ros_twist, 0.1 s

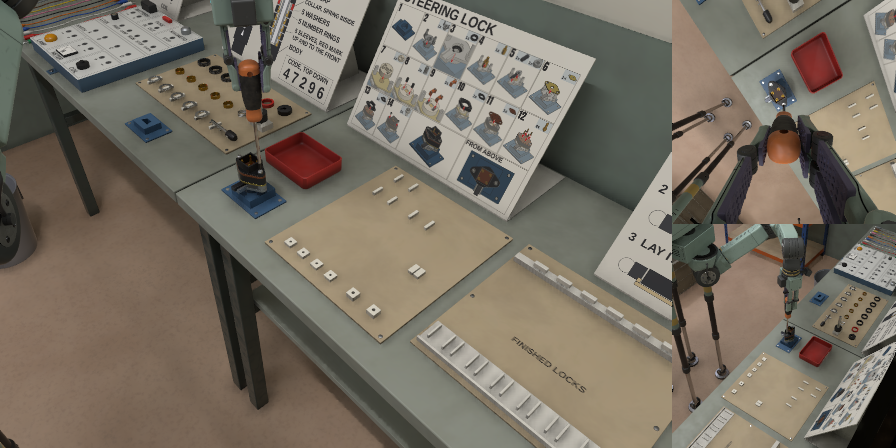R 662 -49 254, 0 0 -100, 80 -59 0, 31. Base. Camera 154 -678 682, 55 49 -68, 66 -75 0

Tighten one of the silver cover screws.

twist: {linear: {x: 0.000, y: 0.000, z: 0.000}, angular: {x: 0.00, y: 0.00, z: 0.00}}
gripper: {position: 0.022}
cmd_vel: {linear: {x: 0.000, y: 0.000}, angular: {z: 0.00}}
